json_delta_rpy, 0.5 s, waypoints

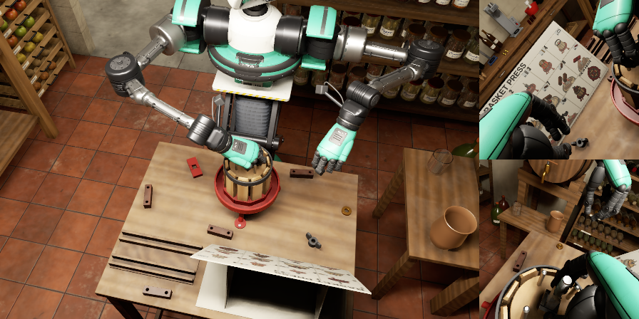R 409 61 228, -30 2 -95, 2 100 1, 31, tips 15 22 125, 23 68 126, 6 68 125, -10 43 56, -22 42 51. L 424 270 274, 0 0 -100, -91 42 0, 9, tips 15 -35 124, 24 -58 126, 7 -58 125, -10 -40 66, -21 -39 60. Base. Camera 1075 179 1146, -58 -12 -81, -21 98 0

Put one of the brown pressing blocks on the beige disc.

{"right": {"position": {"x": 1.6, "y": 0.3, "z": 15.2}, "rotation": {"roll": 0.0, "pitch": 0.0, "yaw": -0.1}, "grip": 0.44, "thumb": {"thumb_x": -0.1, "thumb_y": -4.2, "thumb_z": 0.0}, "index": {"index_x": 0.0, "index_y": 6.4, "index_z": 0.0}, "middle": {"middle_x": 0.0, "middle_y": 6.5, "middle_z": 0.0}, "ring": {"ring_x": 0.1, "ring_y": -3.0, "ring_z": 6.4}, "little": {"little_x": 0.7, "little_y": -3.2, "little_z": 6.8}}, "left": {"position": {"x": -0.1, "y": 0.1, "z": 0.0}, "thumb": {"thumb_x": 0.7, "thumb_y": 0.5, "thumb_z": 0.0}, "index": {"index_x": 0.0, "index_y": 0.1, "index_z": 0.0}, "middle": {"middle_x": 0.0, "middle_y": -0.1, "middle_z": 0.0}, "ring": {"ring_x": -0.2, "ring_y": 0.0, "ring_z": -0.6}, "little": {"little_x": 0.5, "little_y": -0.1, "little_z": -0.1}}, "base": {"forward": 0.2, "left": -0.1, "turn_left": 0.0}}
